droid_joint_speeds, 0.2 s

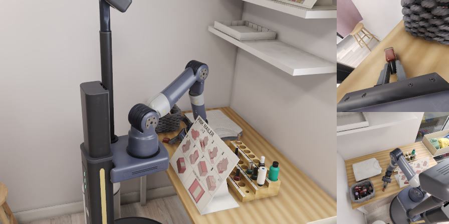R joints -14 68 94 52 59 19, 339 224 18, -50 56 -66, 75 66 0, 19. Torso joints 534. Base. Camera -482 -1271 1034, 42 80 -44, 89 -45 4

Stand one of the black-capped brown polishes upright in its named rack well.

[0.00, -0.01, 0.00, -0.01, 0.01, 0.02, 0.89, 0.000, 0.000, 0.000, 0.00]
